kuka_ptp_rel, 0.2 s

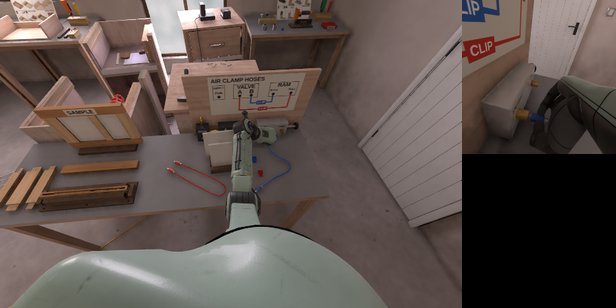R joints -26 32 67 -40 -75 99, 774 194 840, 40 17 -90, 46 -89 4, 3, tips 21 40 128, 25 68 130, 8 54 75, -14 52 67. Torso joints 629. Base. Head 28 53. Camera 94 35 1601, 53 28 -80, 47 -88 0

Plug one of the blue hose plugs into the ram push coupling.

PTP_REL {A1 -0.34, A2 1.19, A3 -1.75, A4 -0.33, A5 -0.40, A6 0.58}
GRIP(0.0)
SET_thumb({thumb_x 0.4, thumb_y 1.5, thumb_z -1.5})
SET_index({index_x 0.7, index_y -1.5, index_z -1.1})
